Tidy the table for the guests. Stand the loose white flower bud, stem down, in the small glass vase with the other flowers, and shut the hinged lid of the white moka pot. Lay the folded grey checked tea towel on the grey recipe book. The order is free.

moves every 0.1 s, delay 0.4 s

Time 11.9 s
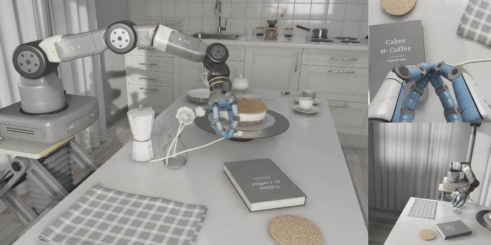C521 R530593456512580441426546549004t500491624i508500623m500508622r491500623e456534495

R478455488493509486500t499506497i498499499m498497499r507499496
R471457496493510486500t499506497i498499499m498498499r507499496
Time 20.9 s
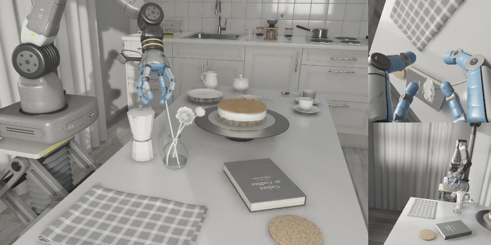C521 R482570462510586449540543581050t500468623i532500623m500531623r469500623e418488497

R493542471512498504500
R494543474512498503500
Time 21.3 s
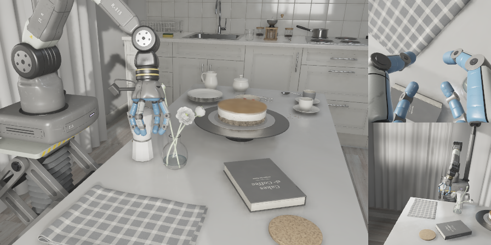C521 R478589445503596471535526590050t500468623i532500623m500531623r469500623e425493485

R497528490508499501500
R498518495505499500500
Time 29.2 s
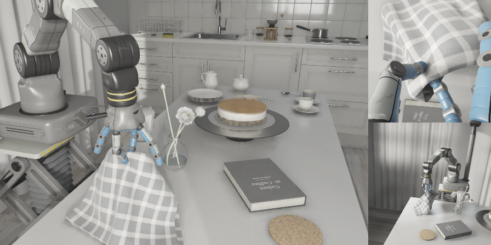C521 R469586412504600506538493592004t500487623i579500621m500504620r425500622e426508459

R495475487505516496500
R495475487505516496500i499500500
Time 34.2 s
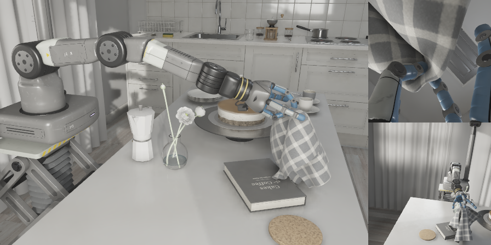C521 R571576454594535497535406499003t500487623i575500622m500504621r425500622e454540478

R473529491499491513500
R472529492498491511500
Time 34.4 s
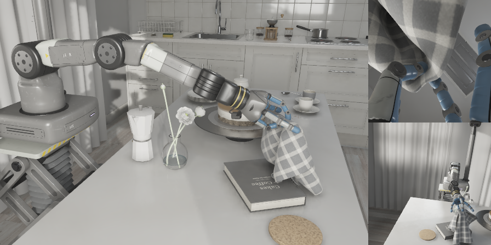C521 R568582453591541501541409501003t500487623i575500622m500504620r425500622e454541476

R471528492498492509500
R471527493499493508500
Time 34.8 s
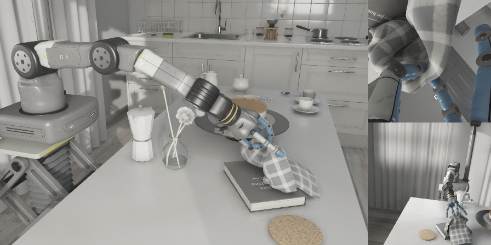C521 R556598449578561513560421510003t500487623i575500622m500503620r425500622e452543471

R469523495498495505500
R470521495499496505500
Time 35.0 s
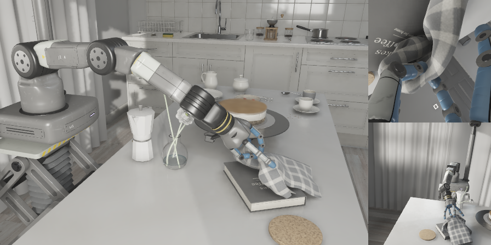C521 R549604448574566516564425515003t500487623i575500622m500503620r425500622e451543469

R475516496499498504500
R482510497499499503500
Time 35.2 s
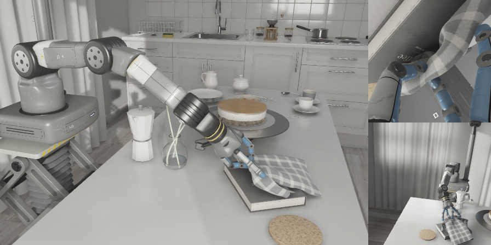C521 R543611446569570519568429519003t500487623i575500622m500503620r425500622e450542467

R491504499
hold
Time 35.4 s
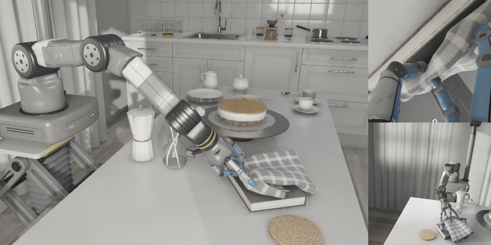C521 R538615446566572520569431521003t500487623i575500622m500503620r425500622e448540465

R499499500
hold
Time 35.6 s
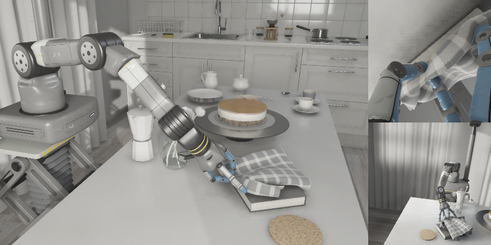C521 R532619445564574520571433523003t500487623i575500622m500503620r425500622e447539464

hold
hold
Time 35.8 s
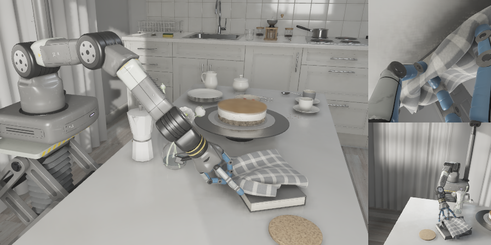C521 R530620444563575520571434524003t500487623i575500622m500503620r425500622e447538463

hold
Rt500520487i502500499m500479483r498500500
Rt500509494i509500495m500494494r492500496
Rt500493499i516500490m500515502r485500492
Rt500487500i513500492m500523503r481500488
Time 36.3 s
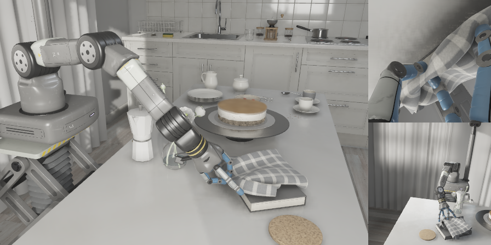C521 R530620444562575520572434524003t500487623i575500622m500503620r425500622e447538463

Rt500485501i511500492m500525504r488500491
Rt500491501i508500494m500516503r494500495
Rt500497500i506500495m500506501r497500497
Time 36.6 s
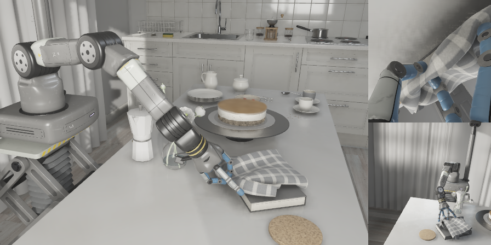C521 R530620444562575520572434524004t500487623i580500620m500504619r421500620e447538463

Ri504500497
R496497499t500501500m500499500
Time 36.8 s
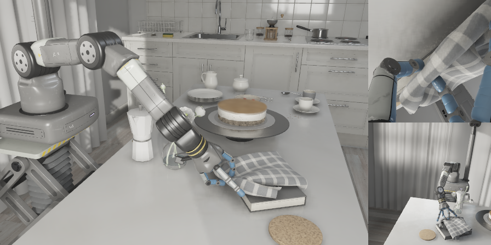C521 R530620444562575520572434524026t500478623i589500614m500517622r408500612e447538463

R490492497r498500498
R487488495
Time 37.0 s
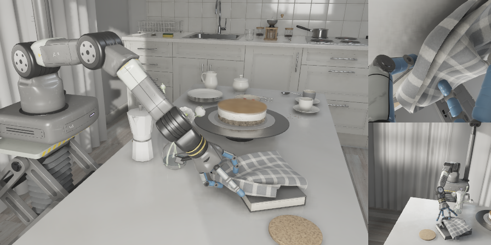C521 R530620444562575520572434524042t500472623i594500611m500527623r408500612e447539463

R487485493r498500498
R492480490r495500496
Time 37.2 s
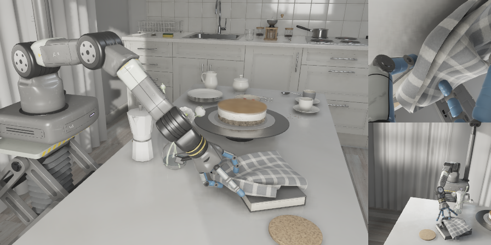C521 R530620444562575521572434524042t500473623i596500609m500528623r407500612e447538463

R500473486
R506469484
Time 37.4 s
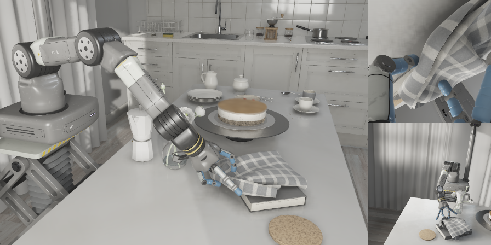C521 R527618443562575520572434524040t500473623i597500608m500527623r408500612e446536463

R508468484
R506471486
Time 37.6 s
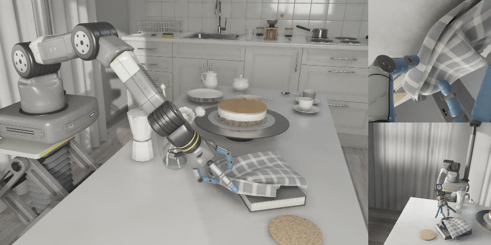C521 R525615442563575520572434524040t500473623i596500608m500527623r409500613e445533462

R504479490
R502487494500500500500
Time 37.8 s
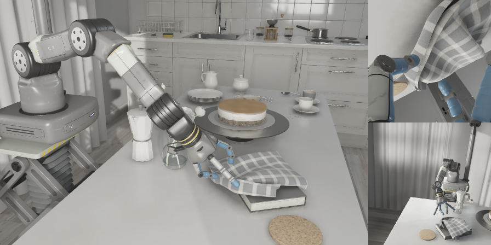C521 R526609438563575520572434524040t500473623i596500608m500527623r406500610e443530461

R501494497
hold
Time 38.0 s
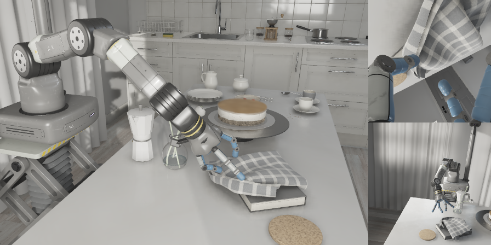C521 R528602435562575520572434524040t500473623i596500608m500527623r404500609e443530461

hold
hold
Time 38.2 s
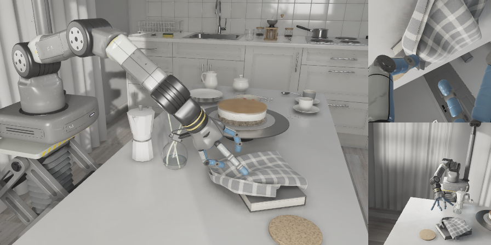C521 R529598433562575520572434524040t500473623i596500608m500527623r404500609e442530460

hold
hold
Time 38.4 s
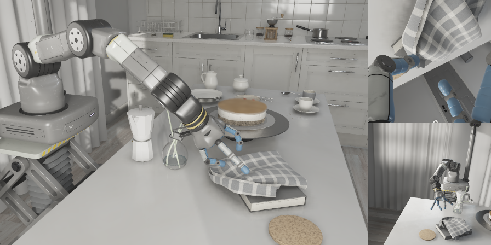C521 R529598433562576520572435524040t500473623i596500608m500527623r404500609e442531460

hold
hold
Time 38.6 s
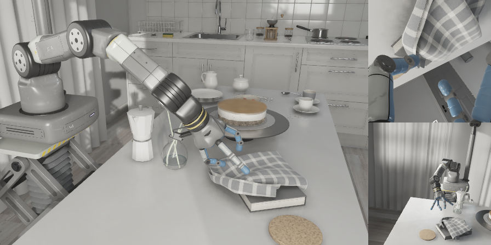C521 R529598433562576520572434524040t500473623i596500608m500527623r404500609e442531460

hold
hold
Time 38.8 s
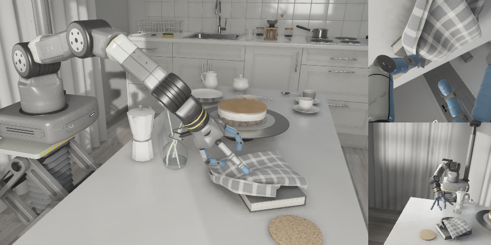C521 R529598433562576520572434524040t500473623i596500608m500527623r404500609e442531460

hold
hold
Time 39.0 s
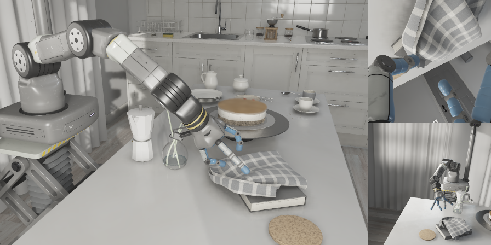C521 R529598433562575520572434524040t500473623i596500608m500527623r404500609e442531460

hold
hold
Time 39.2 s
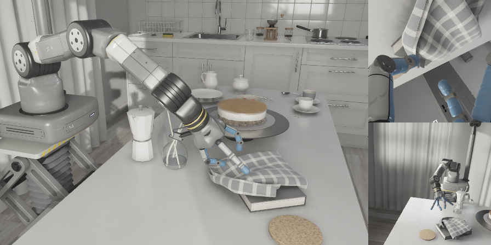C521 R529598433562575520572434524040t500473623i596500608m500527623r404500609e442531460

done
